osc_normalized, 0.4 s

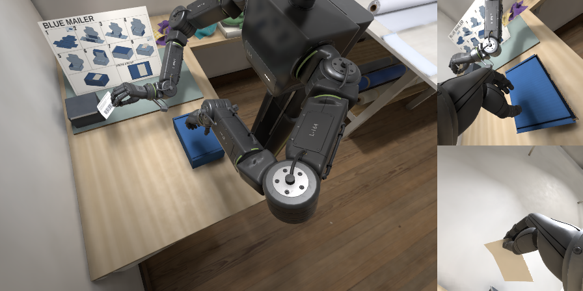R 590 -156 976, 94 10 -32, 31 6 95, 0, tips 13 35 104, 18 45 105, 4 44 104, -10 44 102, -23 42 92. L 339 44 957, -3 12 -99, -28 95 13, 35, tips 13 -16 104, 18 -63 105, 3 -63 105, -10 -64 102, -23 -66 92. Base. Camera 515 427 1597, -28 -40 -87, -90 42 9

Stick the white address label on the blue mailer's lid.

[-0.572, 0.201, -0.039, -0.036, 0.057, 0.569, 1.00, 0.000, 0.000, 0.000, 0.000, 0.000, 0.000, 0.000, 0.000, 0.000, 0.000, 0.000, 0.000, 0.000, 0.000, 0.000, 0.000, 0.000, 0.000, 0.000, 0.000, 0.000, 0.13, 0.000, 0.000, 0.000, 0.000, 0.000, 0.000, 0.000, 0.000, 0.000, 0.000, 0.000, 0.000, 0.000, 0.000, 0.000, 0.000, 0.000, 0.000]
